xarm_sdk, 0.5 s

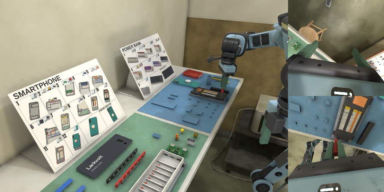R 315 -267 919, 0 0 -100, 15 -99 1, 11. L 290 389 1041, 0 0 -100, -25 97 0, 110. Base. Camera 529 855 1418, 16 -87 -46, -98 -17 0
right.set_servo_cartesian([315.5, -266.6, 918.8, 179.7, -0.2, 8.8])
right.set_gripper_position(88)
left.set_servo_cartesian([289.9, 389.4, 1040.8, 179.9, -0.2, -165.2])
left.set_gripper_position(850)
base.move(0.0, 0.0, 0.0)

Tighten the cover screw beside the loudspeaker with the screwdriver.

right.set_servo_cartesian([315.5, -267.1, 918.4, 180.1, -0.2, 67.1])
right.set_gripper_position(29)
left.set_servo_cartesian([290.0, 389.2, 1040.8, 179.9, -0.2, -165.2])
base.move(0.0, -0.1, 0.0)
